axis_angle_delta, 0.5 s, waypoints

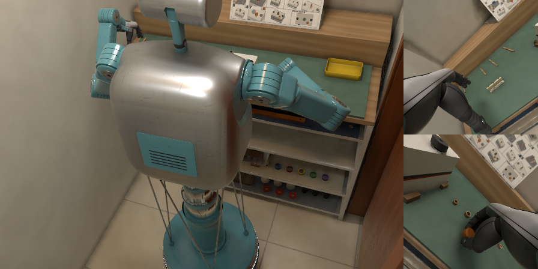R 496 -238 834, 0 0 -100, 100 0 0, 19, tips 16 31 124, 21 64 125, 4 66 125. L 482 439 992, 0 0 -100, -100 0 0, 96, tips 15 12 123, 21 -106 124, 4 -106 125. Base. Camera -765 -413 1984, 60 29 -74, 32 -94 -10

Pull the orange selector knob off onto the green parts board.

right position: -0.1 0.0 -0.6; gripper: 0.4; thumb: 0.1 1.2 -0.4; index: -0.1 -1.0 -0.3; middle: 0.1 -0.4 -0.2
left position: 0.0 0.0 0.0
